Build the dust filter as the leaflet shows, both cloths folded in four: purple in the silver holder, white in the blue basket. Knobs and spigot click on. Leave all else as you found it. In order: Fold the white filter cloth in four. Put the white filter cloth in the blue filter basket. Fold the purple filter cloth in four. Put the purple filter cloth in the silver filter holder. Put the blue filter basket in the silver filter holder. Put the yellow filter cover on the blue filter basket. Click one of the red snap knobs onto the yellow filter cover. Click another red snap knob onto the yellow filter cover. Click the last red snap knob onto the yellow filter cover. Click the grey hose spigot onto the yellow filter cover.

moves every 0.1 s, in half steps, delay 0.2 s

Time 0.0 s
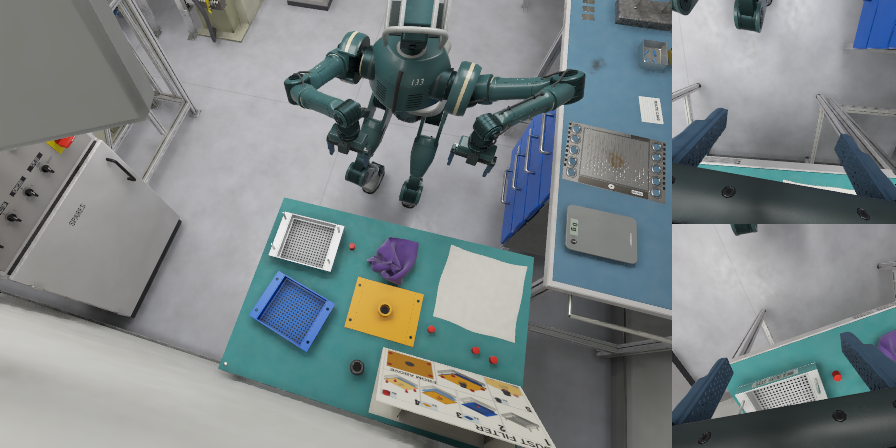C565 R499754434499600499591500457110e460732489 L598771429500600499590500457110e665719464

hold
R500496500 L500496500
R500488500e500488500 L500488500e500488500
R500476500e500474500 L500476500e500474500
R500464500e500462500 L500464500e500462500
R500454500e502456500 L500454500e500458500
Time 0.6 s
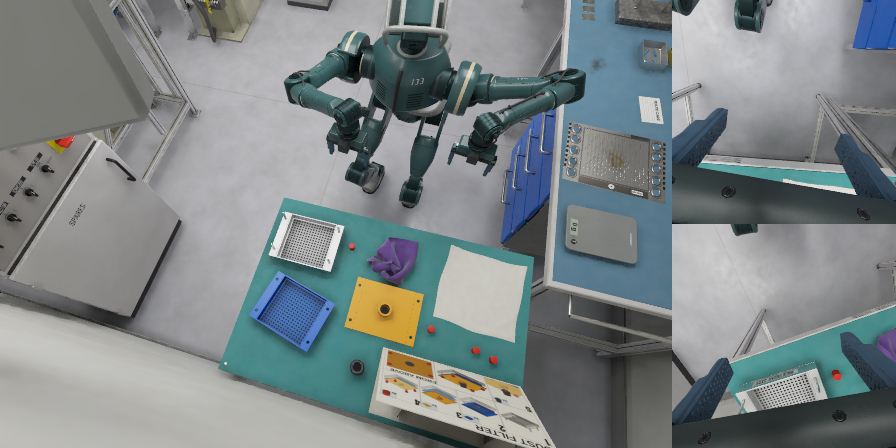C565 R499752434499600499591500458110e460731489 L598769429500600499590500457110e665718464

R500446500e504452499 L500446500e498454502
R500450500e502454500 L500452500e498454502
R500458500e500458500 L500458500e500456500
R500456500e500456500 L500456500e500456500
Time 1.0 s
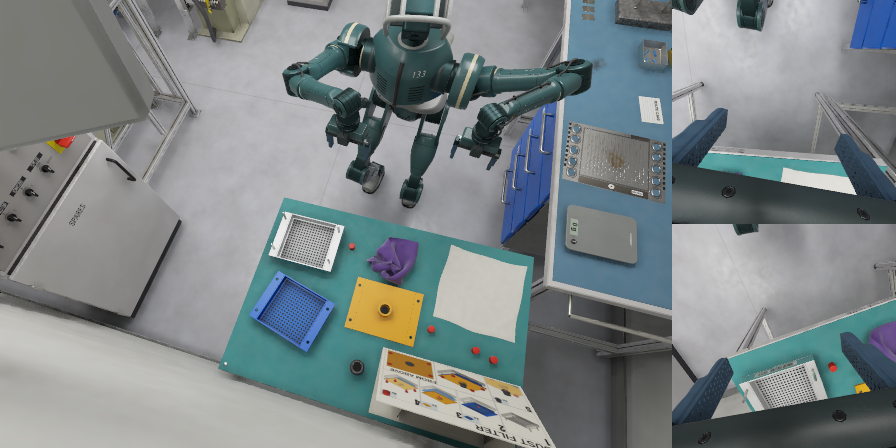C565 R499742434499600499591500457110e461722489 L598759429500600499590500457110e664709464

R500458500e500458500 L500456500e500458500
R500458500e500458500 L500456500e500458500
R500462500e500460500 L500460500e500458500
R500458500e500458500 L500460500e500458500
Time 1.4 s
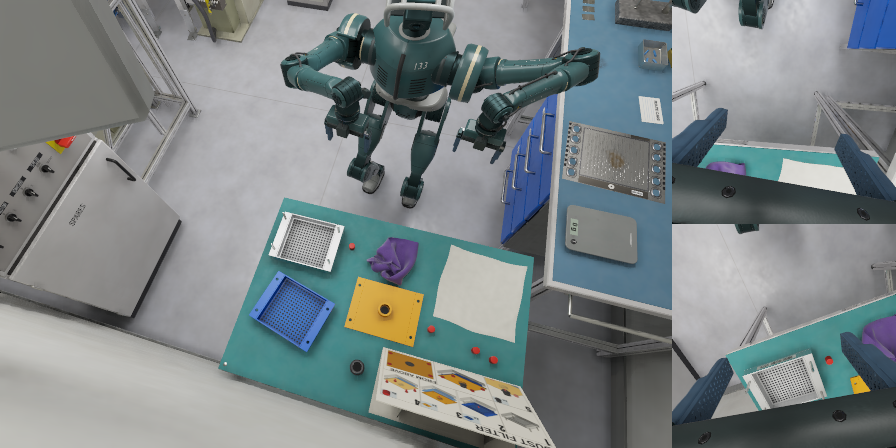C565 R499733434499600499591500458110e461713489 L598750429500600499590500457110e664700464

R500458500e500458500 L500458500e500458500
R500458500e500458500 L500458500e500458500
R500460500e500460500 L500460500e500460500
R500462500e500460500 L500462500e500462500
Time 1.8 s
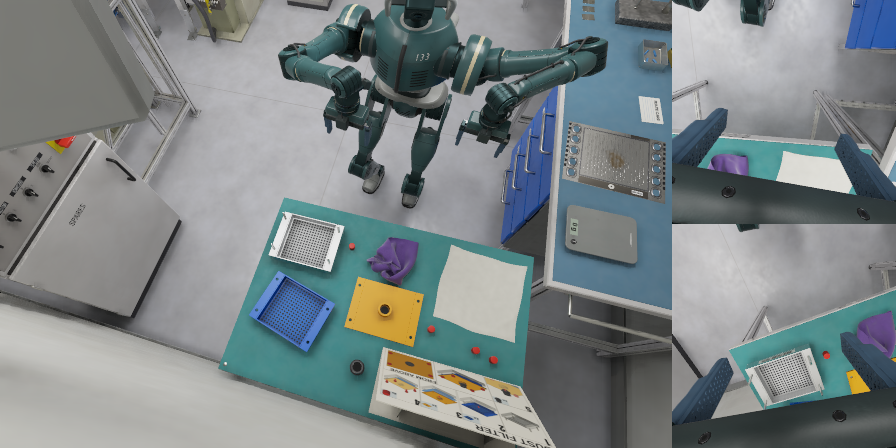C565 R499724434499600499591500457110e461704489 L598741429500600499590500457110e664691464

R500462500e500462500 L500462500e500462500
R500462500e500462500 L500462500e500462500
R500462500e500462500 L500462500e500462500
R500466500e498464500 L500466500e502464498
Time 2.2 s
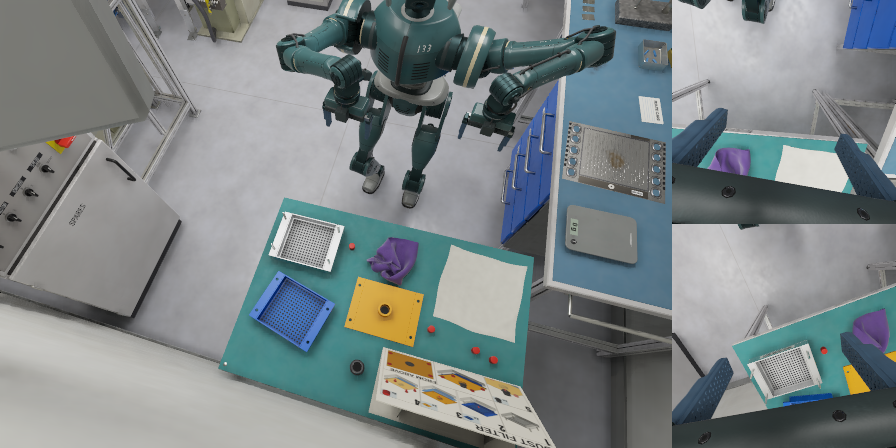C565 R499716434499600499591500457110e461696489 L598733429500600499590500457110e664683464

R500476500e496470499 L500476500e504468497
R500488500e496484501 L500490500e502480498
R500498500 L500498500
hold
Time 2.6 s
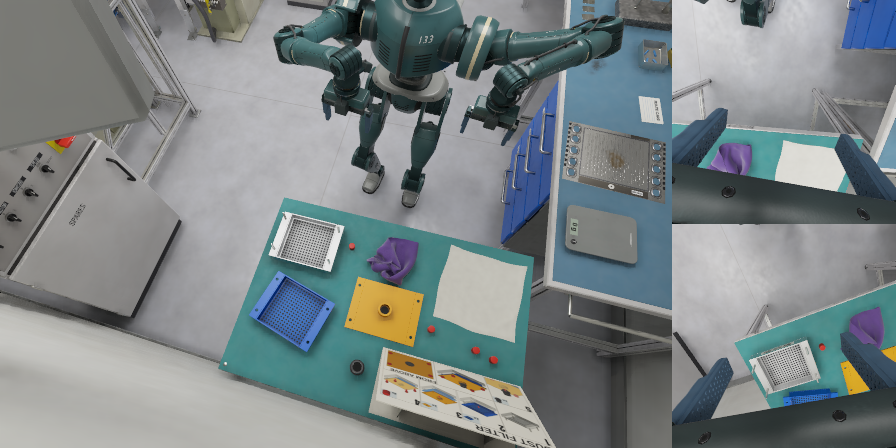C565 R499710434499600499591500457110e460689489 L598727429500600499590500457110e665676464

hold
hold
hold
B502502500
B505505501
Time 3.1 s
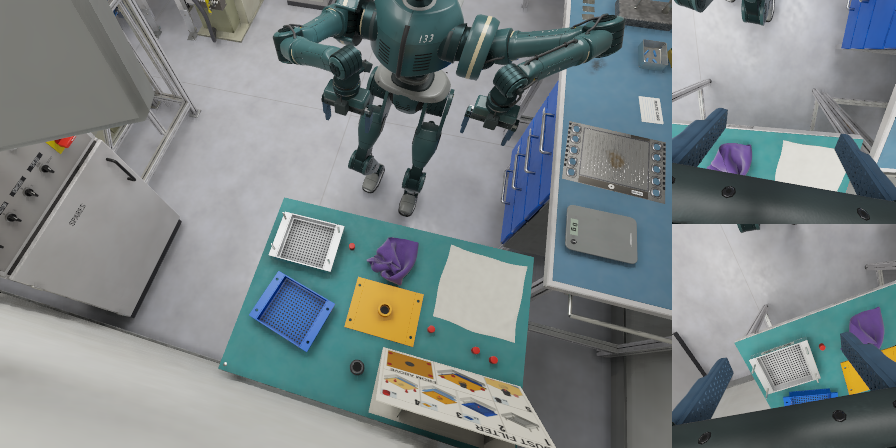C565 R499710434499600499591500457110e460688489 L598727429500600499590500457110e665675464

B509509503
B513514504
B518519505
B522523506
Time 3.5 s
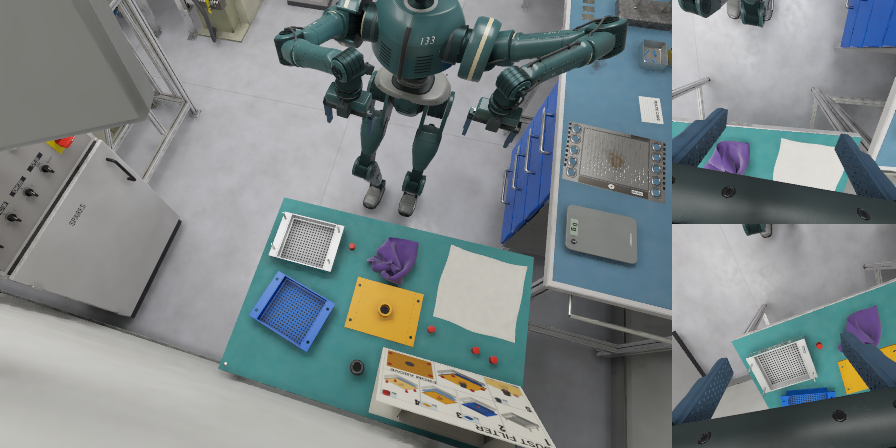C565 R501710430499600499591500458110e461688486 L600727426500600499591499458110e666675462

B525526507
B528529508
B531532509
B533535510
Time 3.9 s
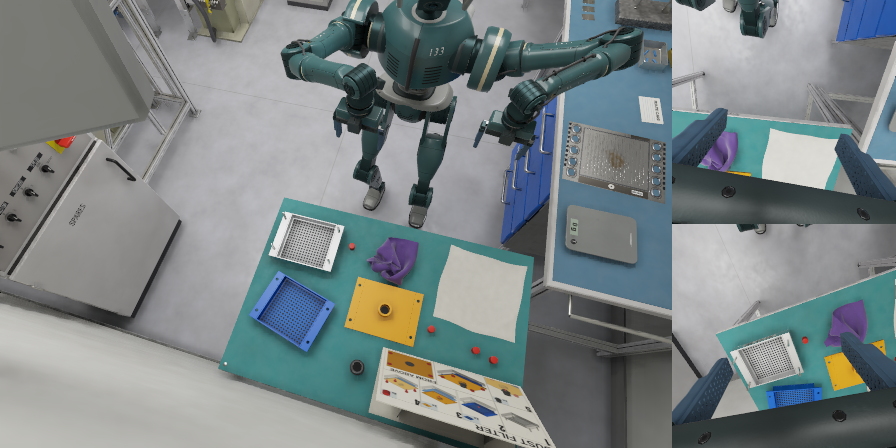C565 R508710416499600499591500460110e466688473 L607727414500600499591500459110e671675452

B535537510
B536538510
B538539510
B538540511
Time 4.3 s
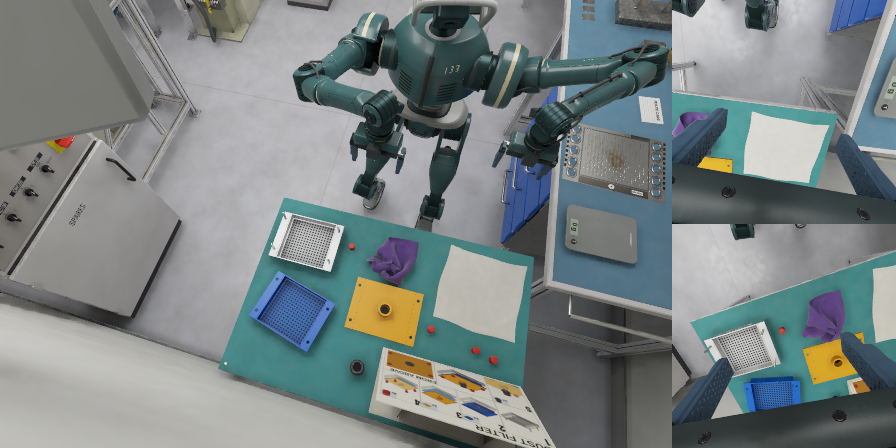C565 R519710396499600499593500462110e475688452 L618727396500600499592500462110e681675437

B538540511
B538540511
B537539511
B535537510
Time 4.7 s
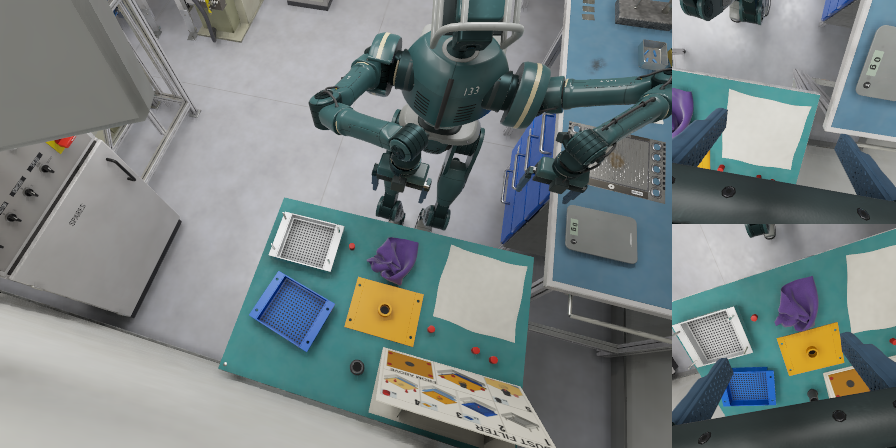C565 R531710373499600499594500465110e486688428 L630727377500600499594500465110e692675420

B533535509
B531533509
B529530508
B526526507
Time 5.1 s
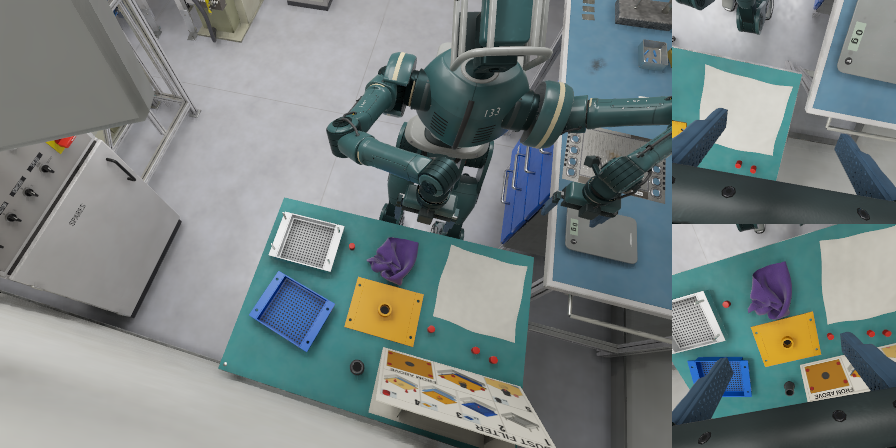C565 R544710353499600499595500468110e497688406 L643727359500600499595500467110e703675403

B522523506
B518519506
B514515504
B510511503
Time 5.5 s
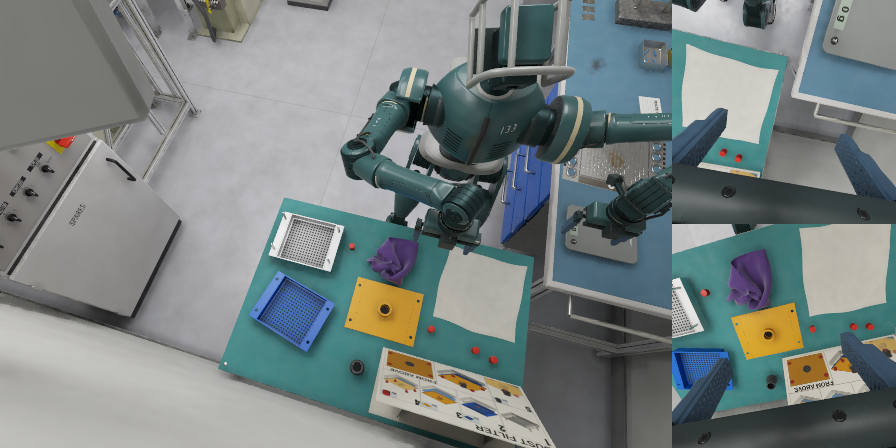C565 R553710339499600499595500470110e506688390 L651727347500600499595500469110e712675392

B506506501
hold
hold
hold
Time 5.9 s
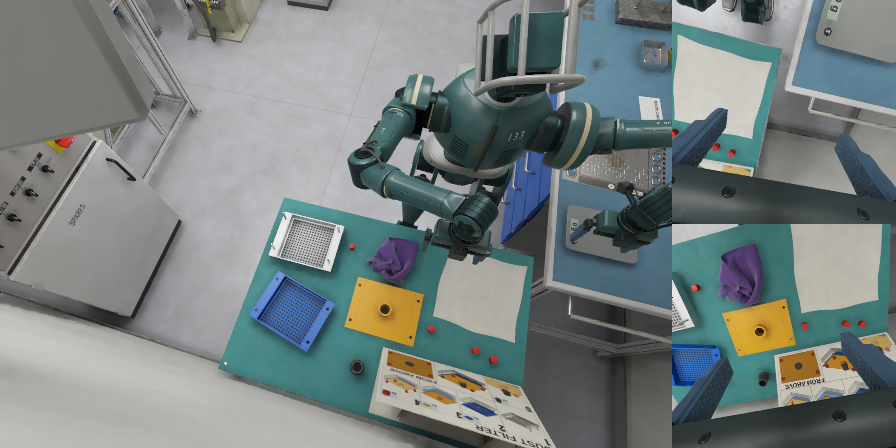C565 R556710333499600499596500470110e510688383 L655727342500600499595500470110e716675387

hold
hold
E495505
E479524
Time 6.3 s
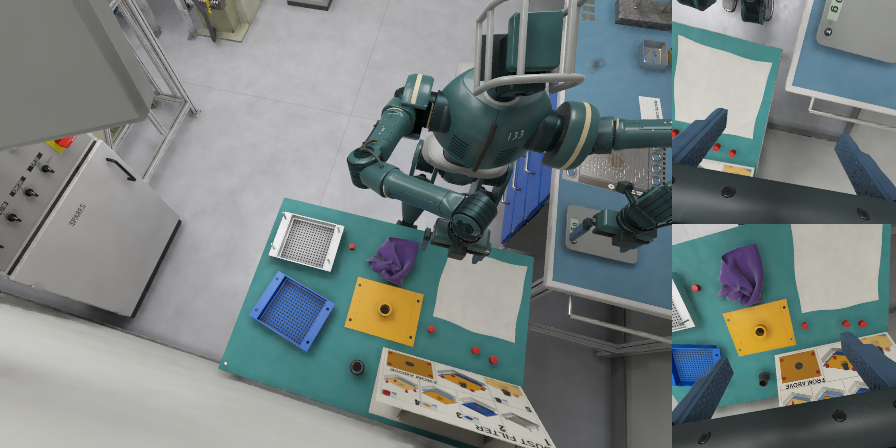C565 R556710334499600499596500470110e510688383 L655727343500600499595500470110e716675387

E458549
E445564
E451557
hold
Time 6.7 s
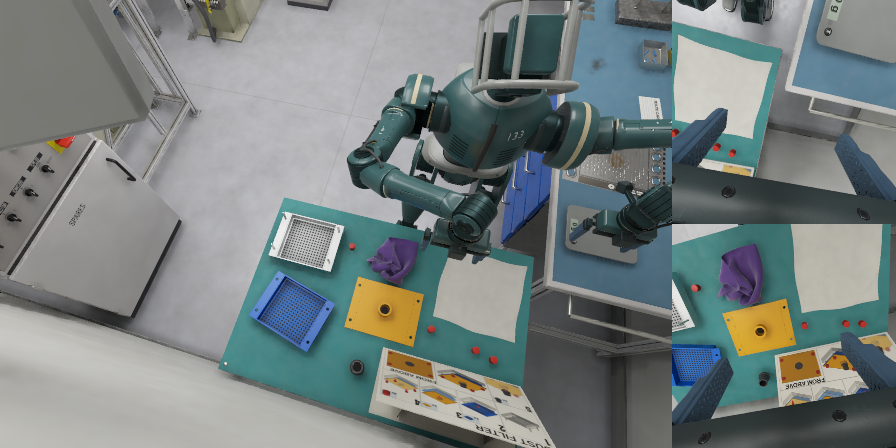C565 R556710334499600499596500470110e510688383 L655727343500600499595500470110e716675387

hold
hold
hold
hold
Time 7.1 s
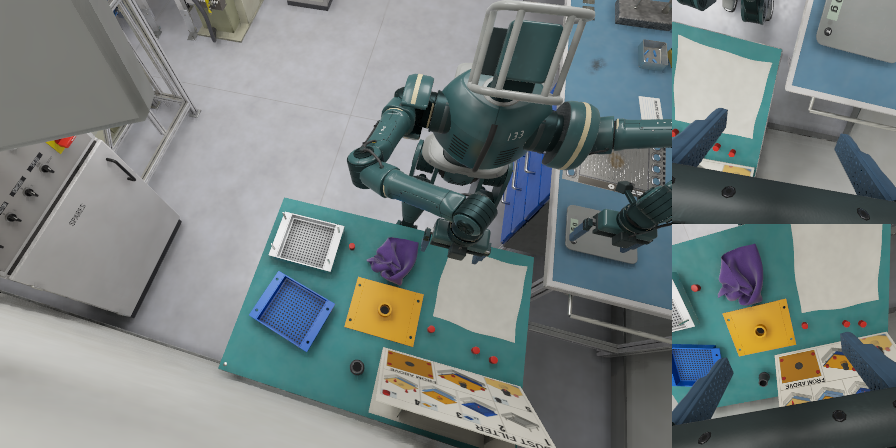C565 R556710334499600499596500470110e510688383 L655727342500600499595500470110e716675387

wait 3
L506502498
L515508494499502502500
L526514489e517524510
L536522486499504502500e520530513
L541530483499506504500e526544512
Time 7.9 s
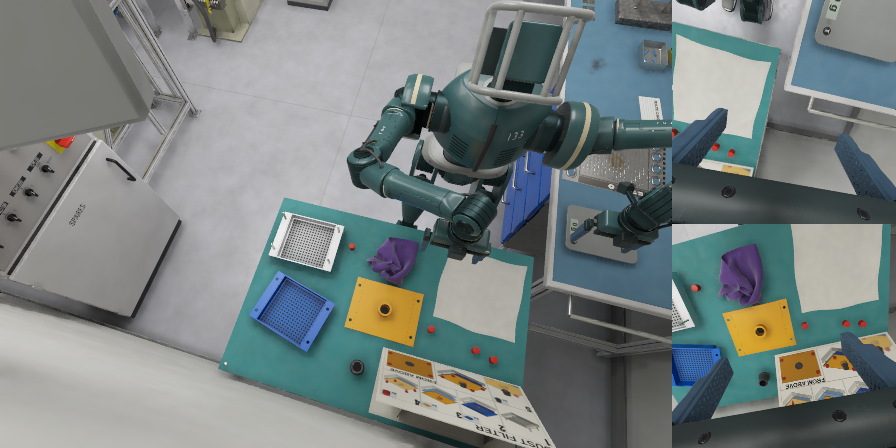C565 R556710334500600499596500470110e510688383 L656728342500600499595500469110e717677387

L543540482499510504500e530556511
L543550482499512504500e527564509
L537558484500516506500e524574504
L527568485502522506500e520582497
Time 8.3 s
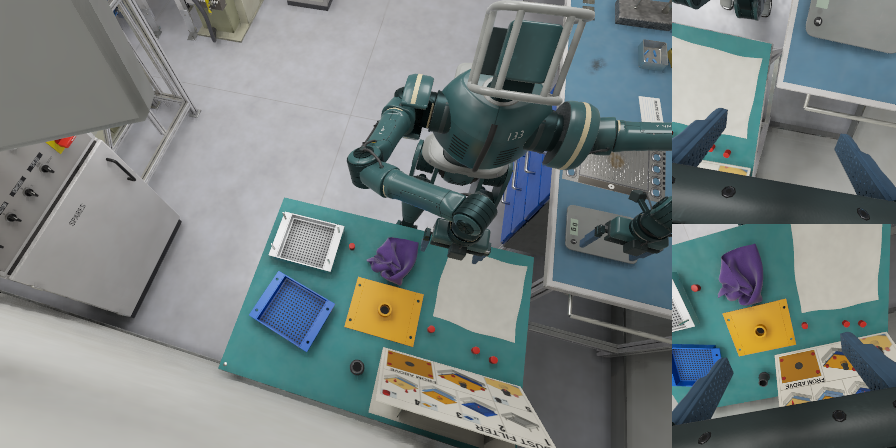C565 R556710334500600499596500470110e510688383 L664734339496600498594503465110e722686389

L514576484501528504500e513588488
L500582485501534504500e505590478
L484582486501538504500e497588472
L469580485501542502500e486586462
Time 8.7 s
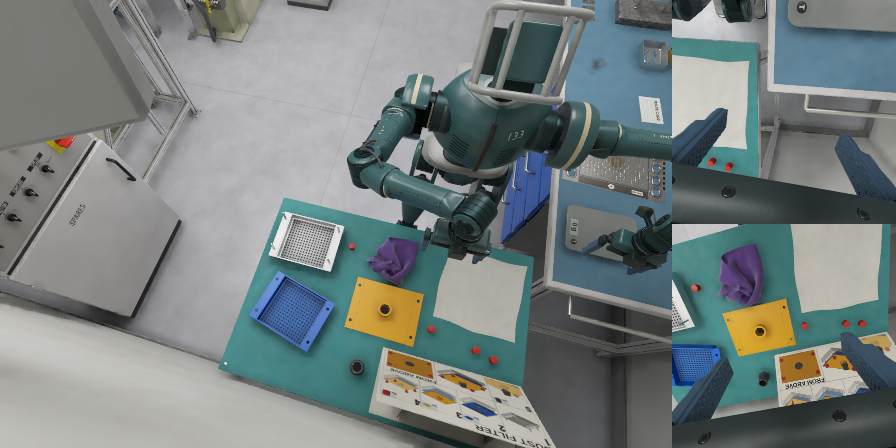C565 R556710334500600499596500470110e510688383 L670748335492600500587507451110e726703389

L459574486499546498500e478574456
L448564485497548497500e468566449
L443558486497548497500e466556451
L441550489495546495500e462546452
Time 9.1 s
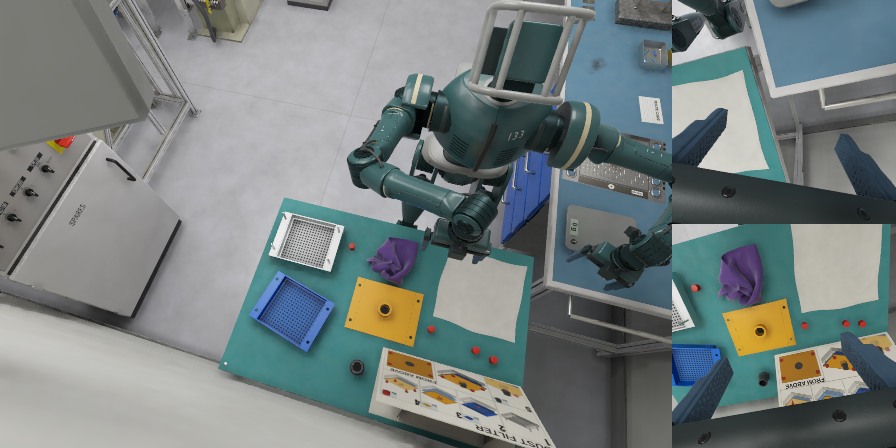C565 R556710334499600499596500470110e510688383 L664764332491600503568509428110e723720381

L444540490494544493500e463534454
L448530491494540493500e464526458
L456522491495532495500e468518465
L467514494495524495500e474514474
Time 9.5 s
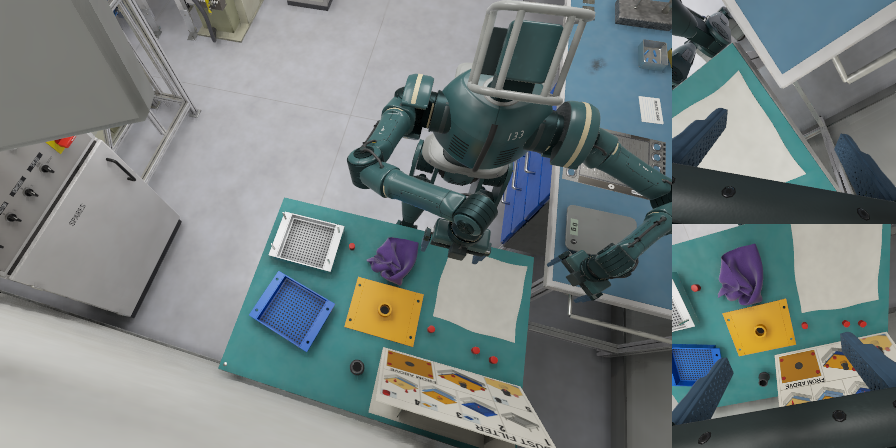C565 R556710334499600499596500470110e510688383 L652775330495600503541504409110e715730371

L478508495497518497500e483508482
L489504497498510499500e491502490
L496502499
hold
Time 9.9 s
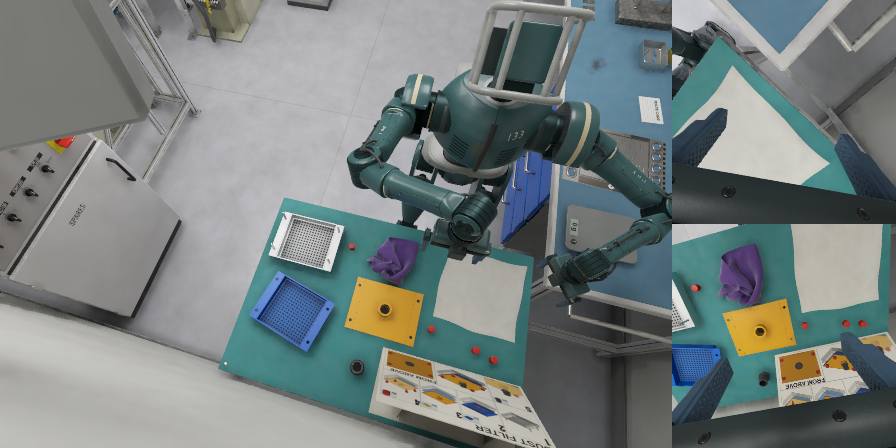C565 R556710334499600499596500470110e510688383 L645778328499600500522500402110e710733365

L500500500500500500500
hold
R501508498500504500460 L499502496500502500460
R504534493500518500460e493498504 L491508488500506500460
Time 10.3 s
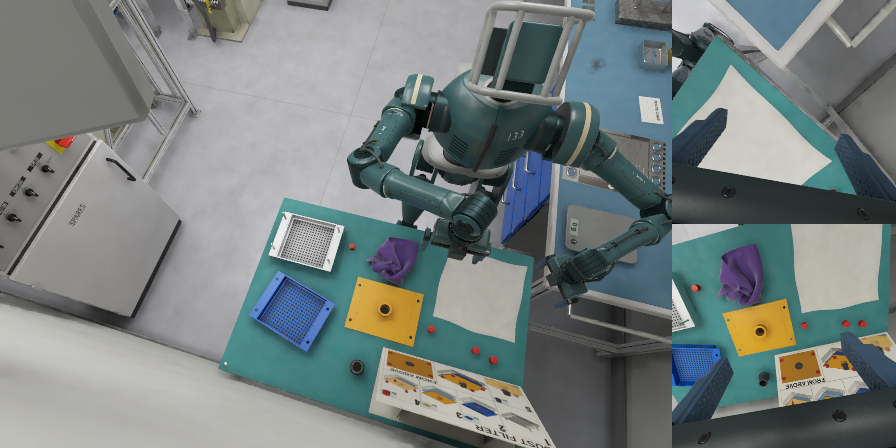C565 R556710334499600499596500470110e510688383 L644778328499600499520499402110e710733365

R509566487500534500460e489494507 L481514476500512500460
R509594481500550500460e488492509 L474522465502518499460
R513612478500560500460e494512500 L470526456500522500460
R514620476500564500460e501536487 L463528448500524500460
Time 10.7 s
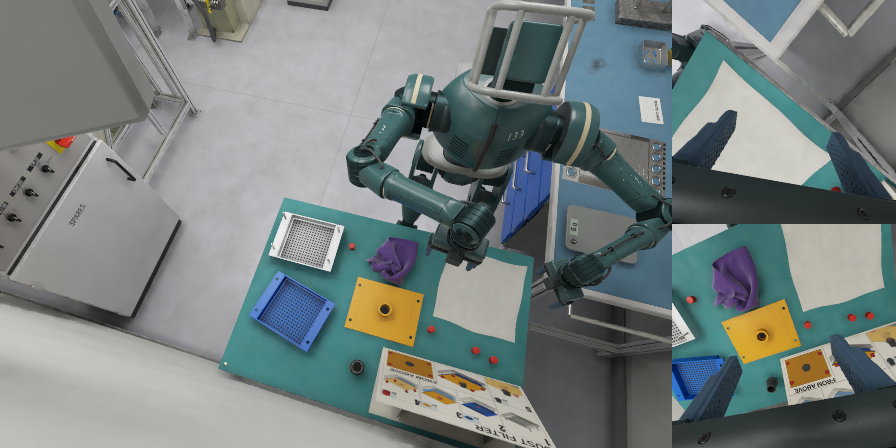C565 R557719332499600499589500455086e509688384 L641781325499600499515500401088e707735363

R516624475500566500467e506550482 L460530444500526500465
R516624473499566498500 L460532442500528500500
R514622474499566498500 L460534442498528501500
R514622476498566501500e518566481 L458534443498528501500
